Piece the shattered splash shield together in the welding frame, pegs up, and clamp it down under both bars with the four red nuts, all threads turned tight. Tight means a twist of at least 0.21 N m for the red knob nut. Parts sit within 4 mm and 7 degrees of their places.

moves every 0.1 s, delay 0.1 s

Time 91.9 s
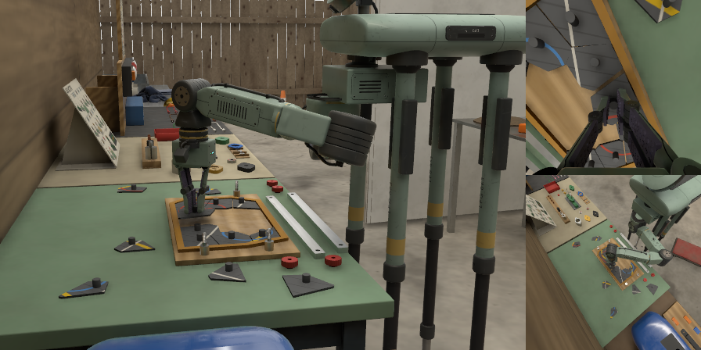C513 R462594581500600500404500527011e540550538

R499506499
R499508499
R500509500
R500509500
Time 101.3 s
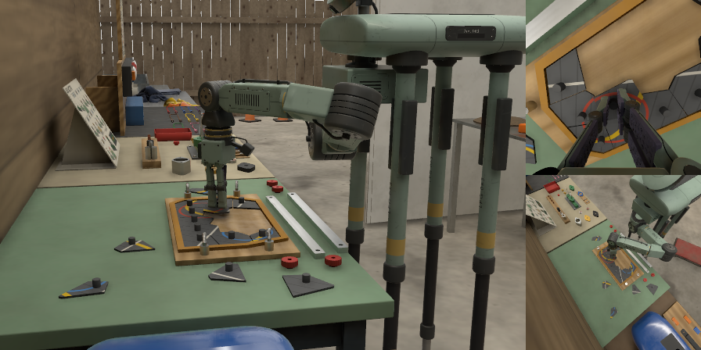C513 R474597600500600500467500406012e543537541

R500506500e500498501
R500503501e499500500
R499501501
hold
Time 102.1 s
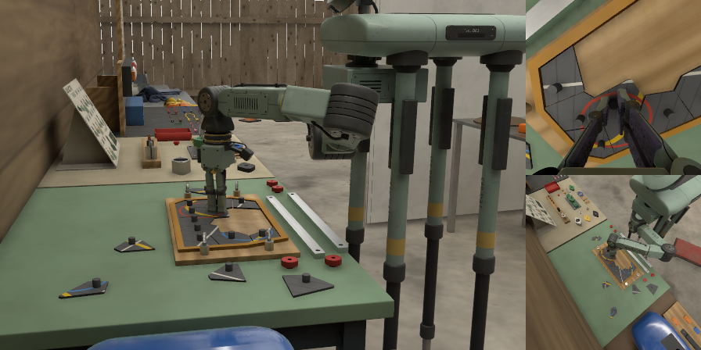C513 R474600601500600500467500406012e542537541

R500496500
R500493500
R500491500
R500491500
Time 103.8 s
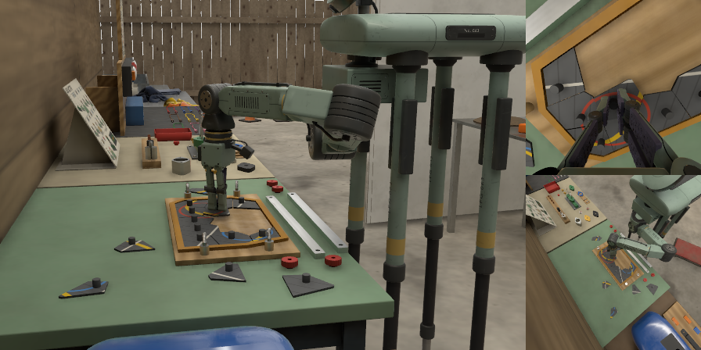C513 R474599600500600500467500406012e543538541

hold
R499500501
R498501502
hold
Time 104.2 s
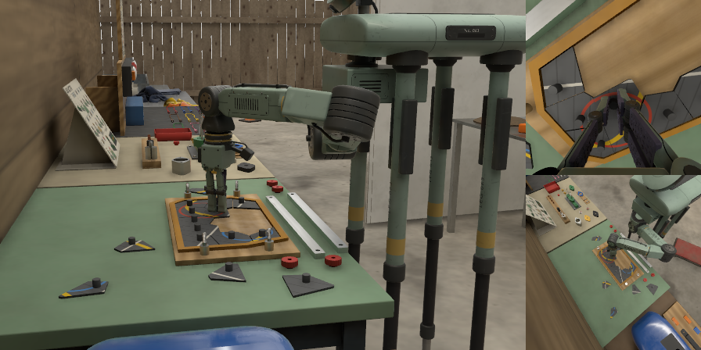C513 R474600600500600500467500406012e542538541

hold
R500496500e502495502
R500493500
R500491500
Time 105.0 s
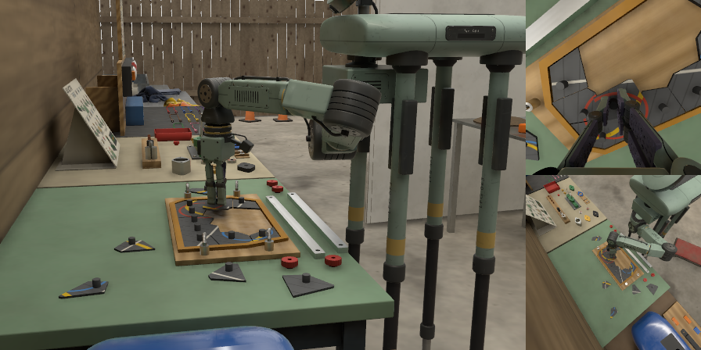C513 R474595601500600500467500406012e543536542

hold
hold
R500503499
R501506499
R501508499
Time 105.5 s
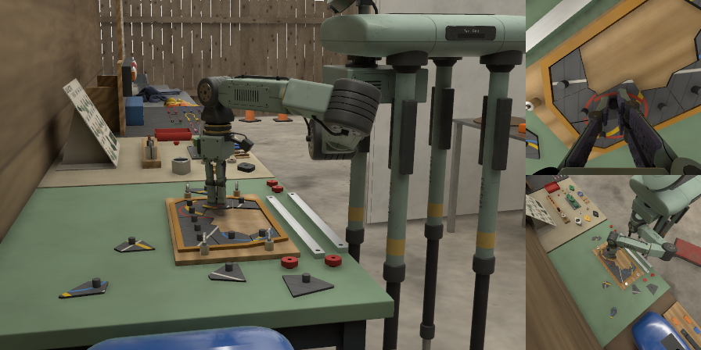C513 R474595600500600500467500406012e543536542

R501509500
R501509500
R500507500
hold
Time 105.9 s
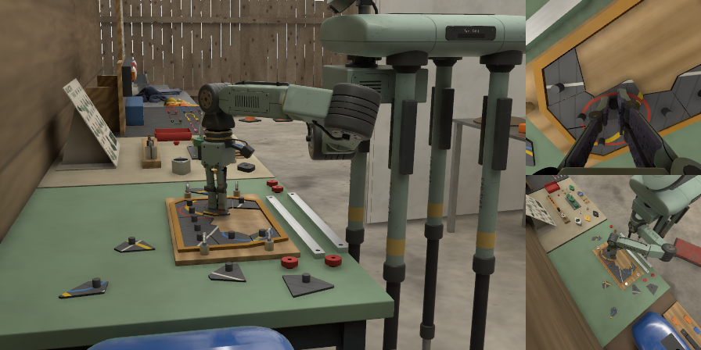C513 R474599600500600500467500406012e543538541

R499501501
hold
R498501501
hold
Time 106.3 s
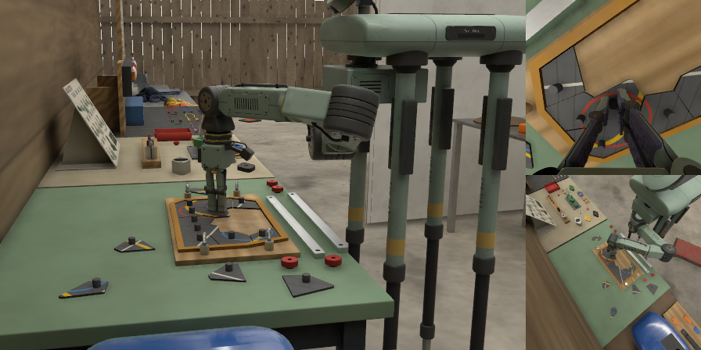C513 R474600601500600500467500406012e542538541

hold
R499496500
R499493500
R499491501
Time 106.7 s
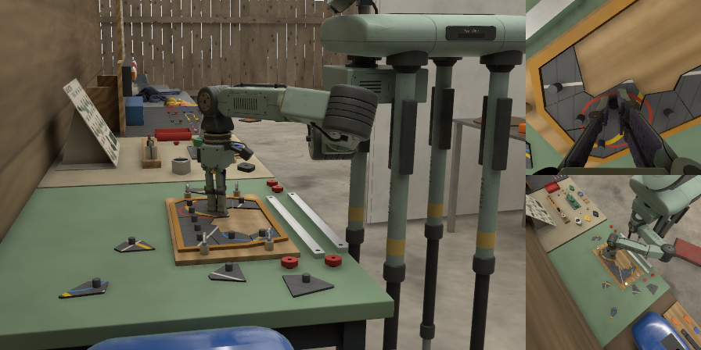C513 R474599601500600500467500406012e542538541

R500490501e502493502
R500491500
R500493500
hold
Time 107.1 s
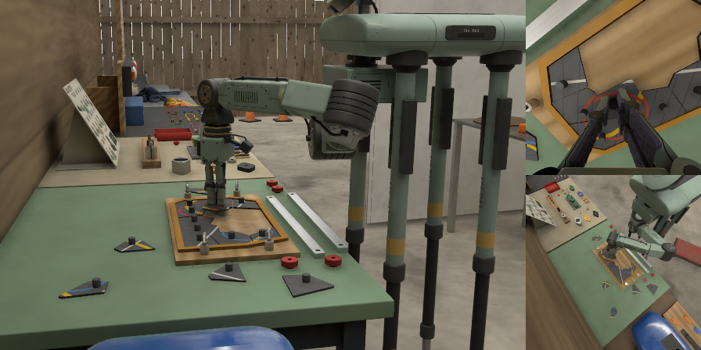C513 R474595601500600500467500406012e542536542

hold
hold
R501503499
R502506498
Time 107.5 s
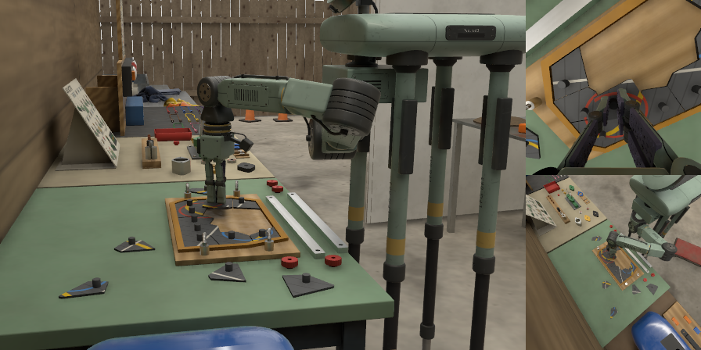C513 R474594601500600500467500406012e542535542

R502508498
R501509499
R501509500
R500507500
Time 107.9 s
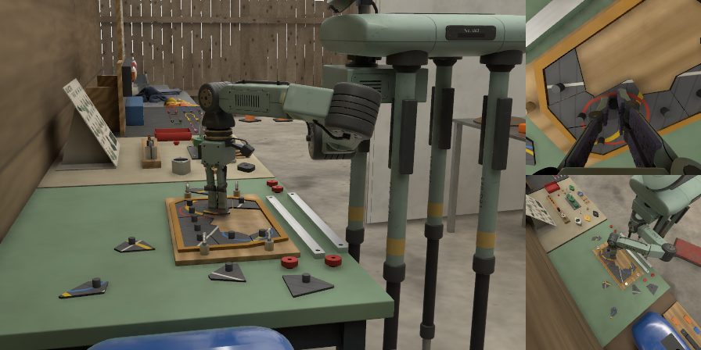C513 R474598600500600500467500406012e543537541

hold
R499501501
hold
R498501501
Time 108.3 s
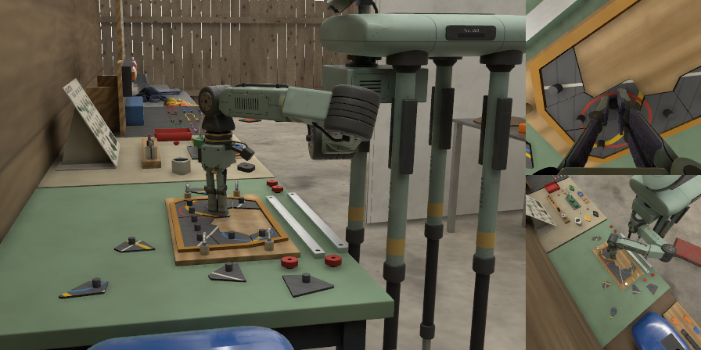C513 R474600600500600500467500406012e543538541

hold
hold
hold
R500496500
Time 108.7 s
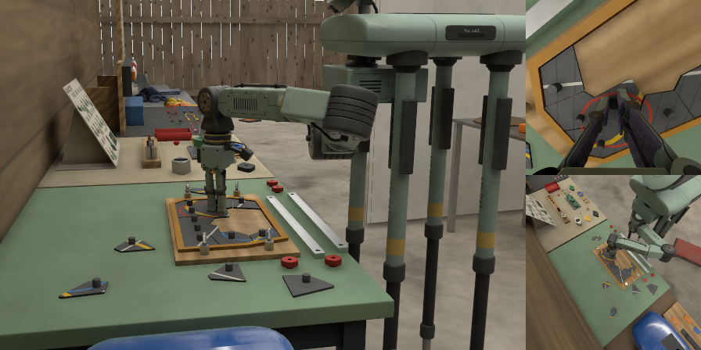C513 R474600601500600500467500406012e542538541

R500493500
R500491500
R500490501
R500491501e502493502
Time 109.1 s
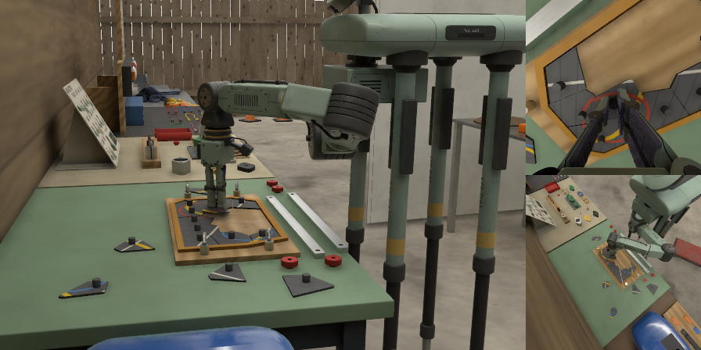C513 R474597601500600500467500406012e542537541

R500494500
hold
R500499500
hold
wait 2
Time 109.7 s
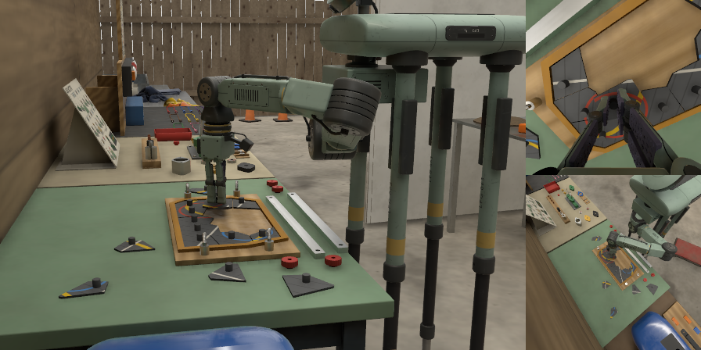C513 R474594601500600500467500406012e543535542

R501503498500501500500
R502506497
R502509498
R502509499
R501508500
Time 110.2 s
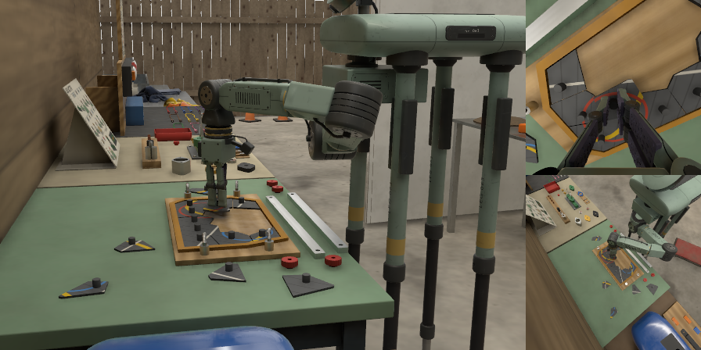C513 R474597600500600500466500406012e543537541

R500507500
hold
R499501500
R499500501
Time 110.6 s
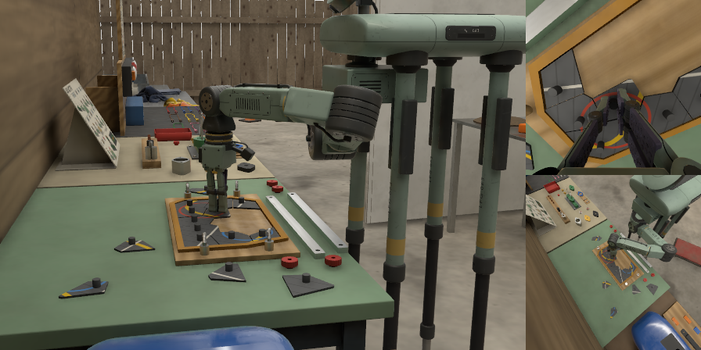C513 R475600600500600500466500406012e543538541

R499501501
hold
R499500500
hold
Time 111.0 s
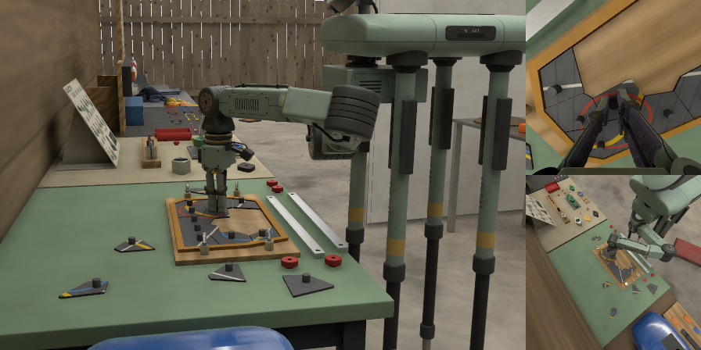C513 R474600600500600500466500406012e543538541

hold
R500500500500500500514
hold
hold
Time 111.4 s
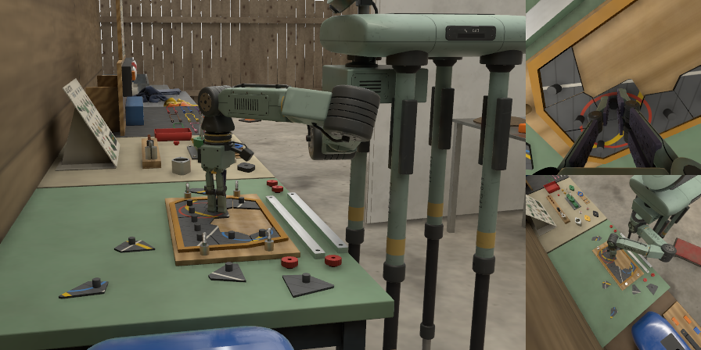C513 R474600600500600500466500406013e542538541

hold
hold
hold
R500492500
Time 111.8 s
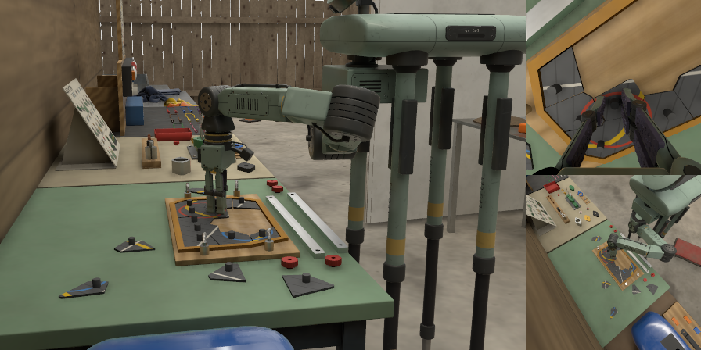C513 R474600600500600500466500406026e542538541

R500484501
R500482504500502500500
R498483510500506500500e491490504
R495490525500515500500e474491505
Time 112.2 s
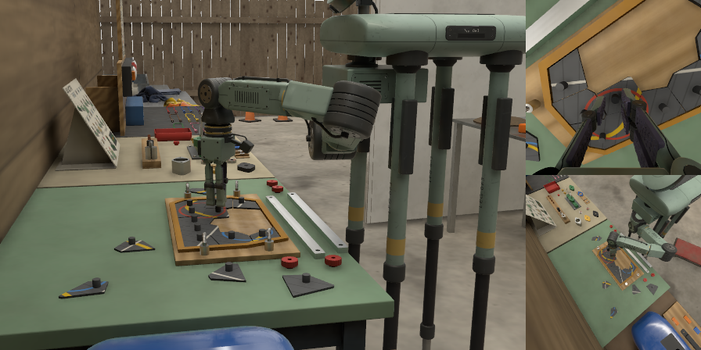C513 R474594601500600500465500406026e542536541

R492497541500524500500e456494506
R490500553500532500500e440496512
R489501559500536500500e432498518
R489500562500537500500e429498526
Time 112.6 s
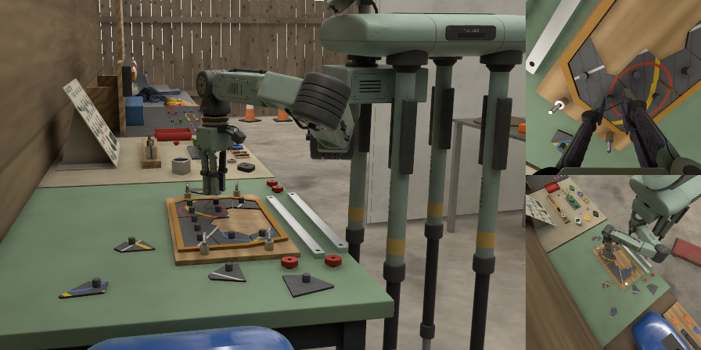C513 R471592617500600500436500423026e524533545

R488500562500537500500e431498533
R488500562501537500500e435500539
R488500563501537500500e438503544
R490500556501533500500e449505543
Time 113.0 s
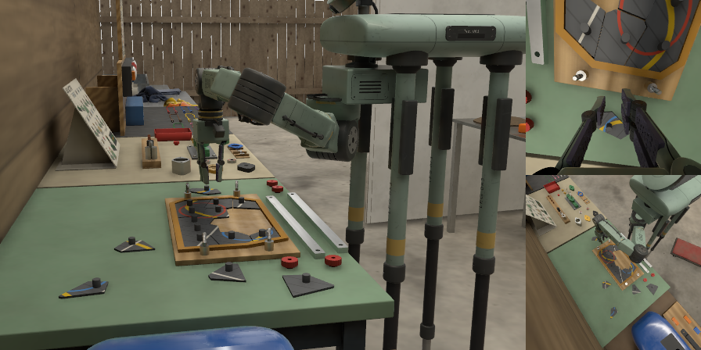C513 R466592645500600499404500471026e493532559

R491501547501528500500e461505539
R494501529501518500500e478503525
R497500516501510501500
hold
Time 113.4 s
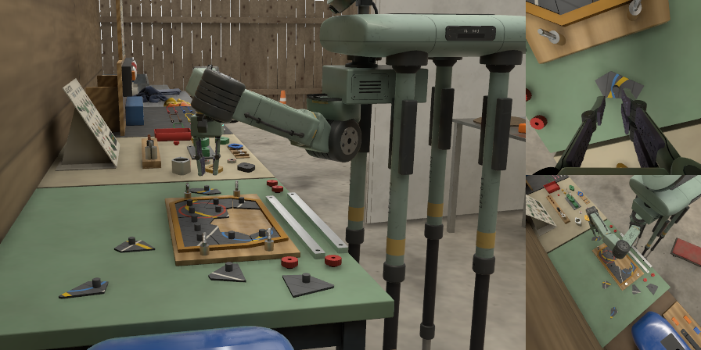C513 R462592665501600499401501512026e476533576

R499500501501501500500
hold
hold
R499507495
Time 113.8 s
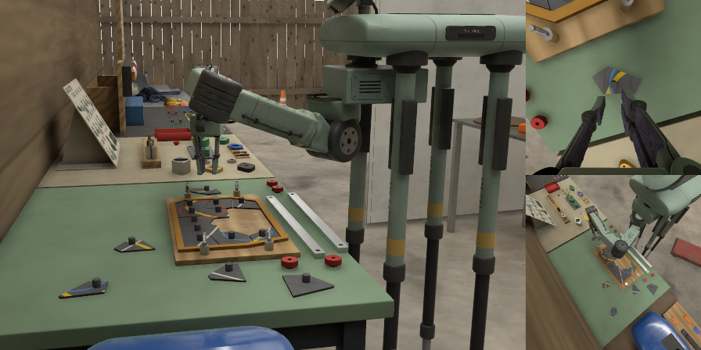C513 R462592666500600500401500515026e475534577

R499514490
R498518489
R498519490
R499518494
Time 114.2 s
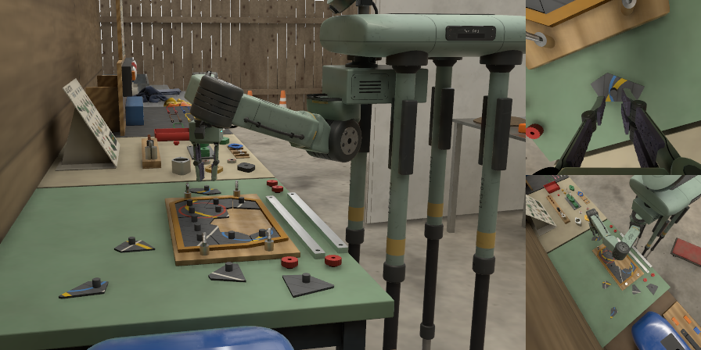C513 R461597663500600500401500515026e476537574

R500514498
R500508500
hold
hold
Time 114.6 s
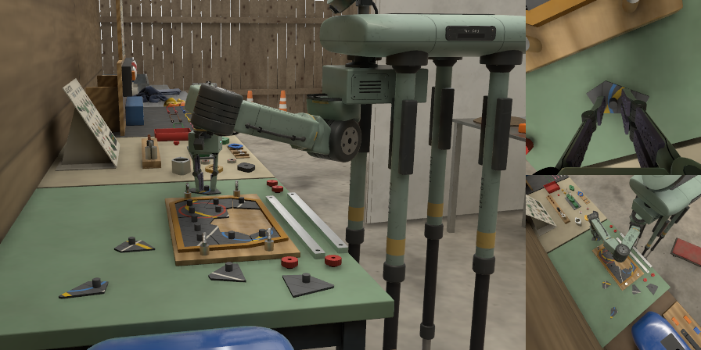C513 R461603662500600500401500515026e476540572

R500501500500500500474
hold
hold
hold
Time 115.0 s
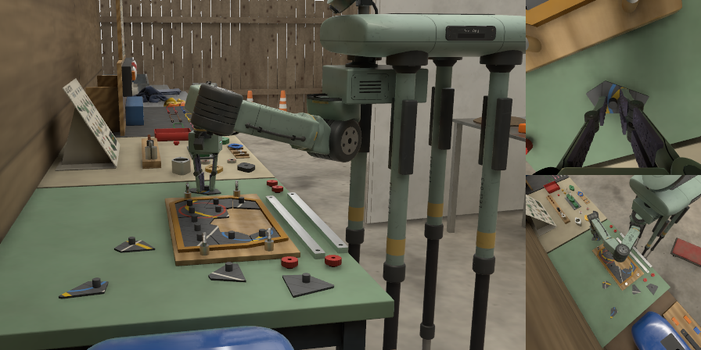C513 R461603662500600500401500515016e476540572

R500500500
hold
hold
hold
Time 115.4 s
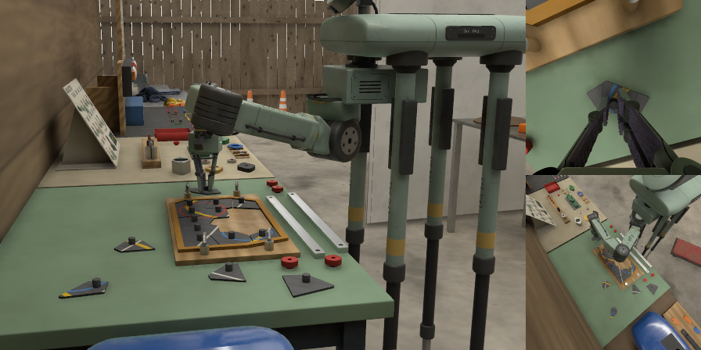C513 R461603662500600500401500515011e476540572

R500495500e502494501
R500486500
R501474496500498500500
R503466490500496500500
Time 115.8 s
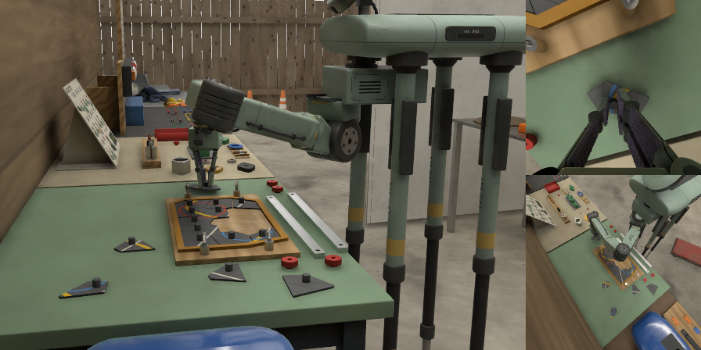C513 R461598661500600500401500515011e476538573

R506467478500491500500e522485483
R511475463500485500500e535489471
R515485451500480500500e547495462
R517495446499477499500e553502460
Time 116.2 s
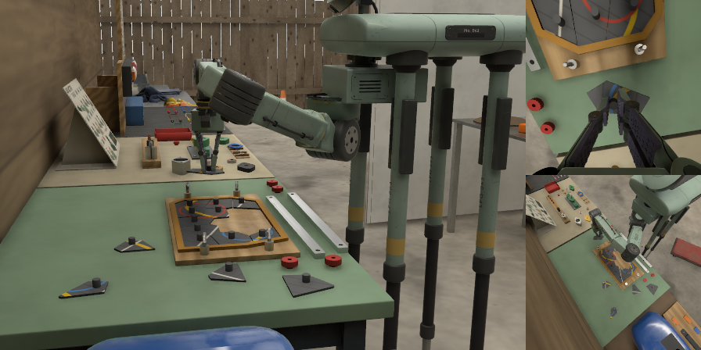C513 R465586649499600501400499497011e487533564

R519499444499476499500e559506462
R521501442499476499500e565510464
R522501442500476499500e568512471
R522501443500476499500e570513478
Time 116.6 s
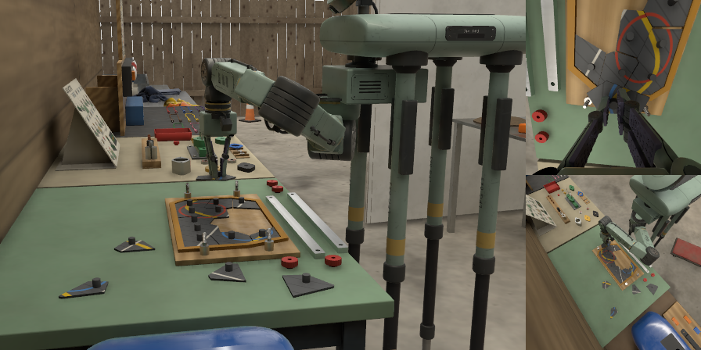C513 R473585624499600500407499462011e513535547

R522500443499476499500e572514483
R523500443499476499500e572512492
R524500443499475499500e579499502
R525501445499476500500e576497510
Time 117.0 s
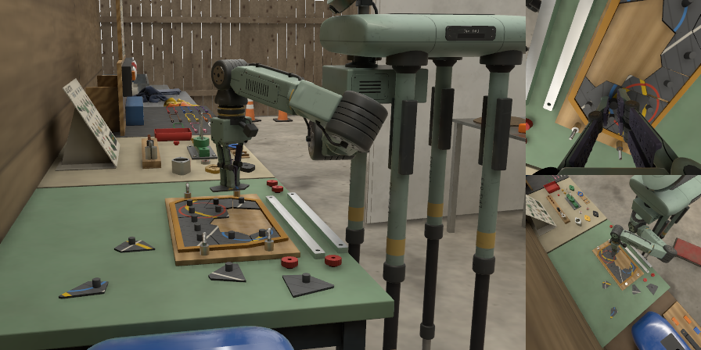C513 R483585600500600501427500432011e545542540

R525500447499477500500e566501514
R523500451499479500500e558494520
R520506460499482499500e545493519
R513515474500488499500e526504510
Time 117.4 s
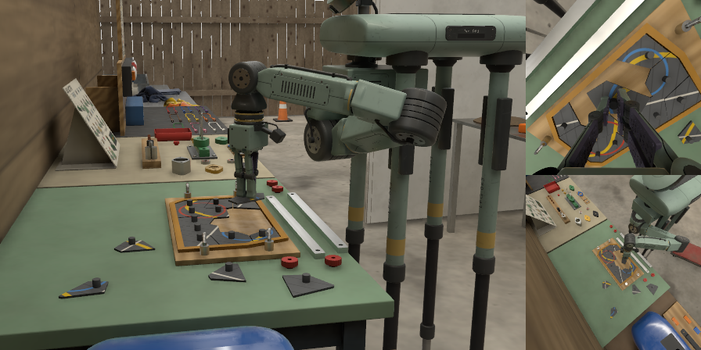C513 R494585577500600500454500411011e575541546

R506520486500494500500e513511503
R502521494499498500500e506509500
R501515499
R500507501
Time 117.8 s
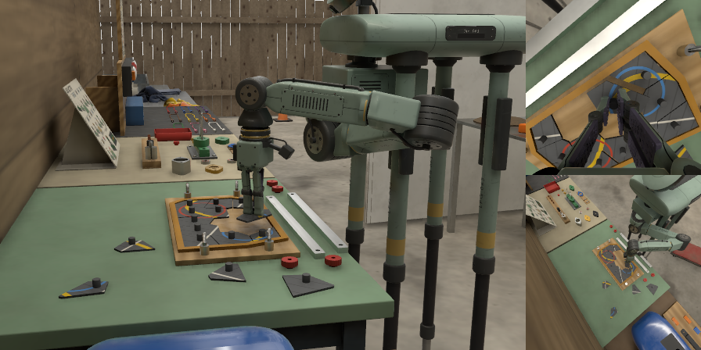C513 R496594572500600500461500408011e583543549

hold
hold
hold
R500503499500499500500
R500506498500497500500
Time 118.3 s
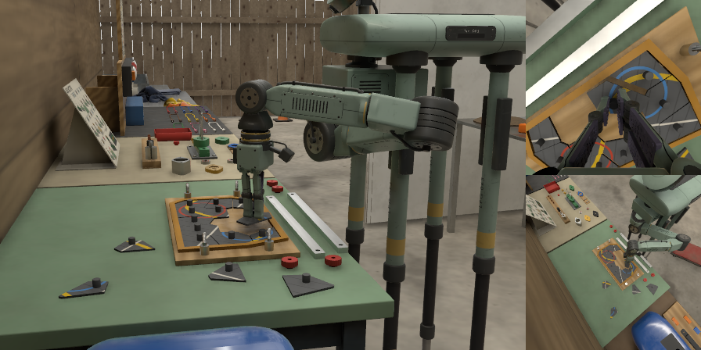C513 R496595572500600500462500408011e583544548

R501508499
R501509500500499500500
R500508500
R500506500
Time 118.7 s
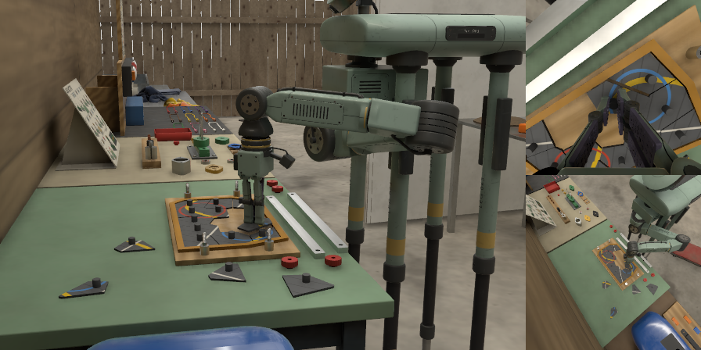C513 R496598572500600500464500407011e583546548

R500503499
hold
R500501498
R501501498
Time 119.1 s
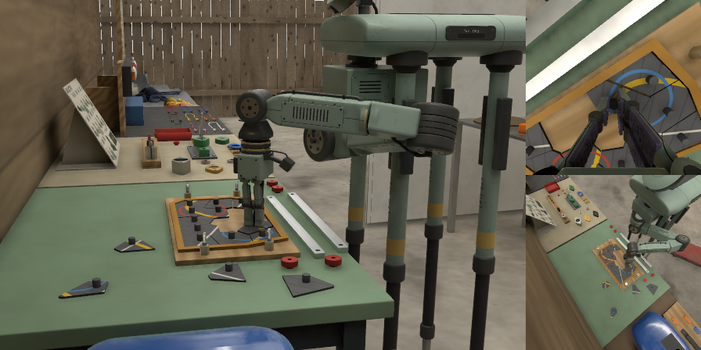C513 R496599571500600500464500407011e583547548

hold
hold
hold
R500500499500500500515
R500500499500500500514
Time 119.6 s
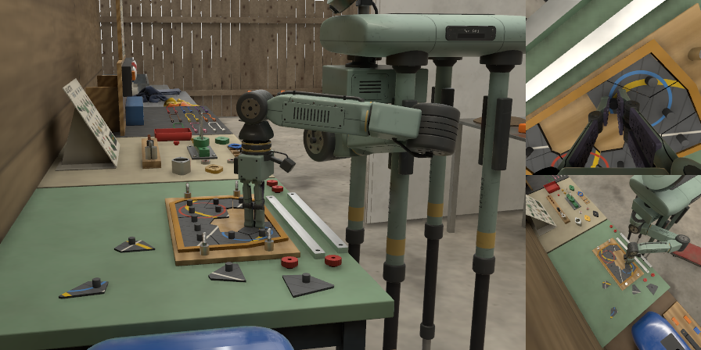C513 R497600571500600500464500407011e584547548

R500500500
hold
hold
hold
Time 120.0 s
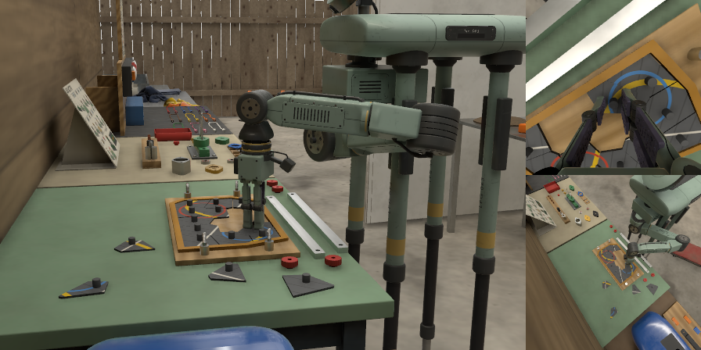C513 R497600571500600500464500407025e584547548

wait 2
R500491500
R500481500500499500500
R497474497500497500500e498485502
R493472492500493500500e495481502
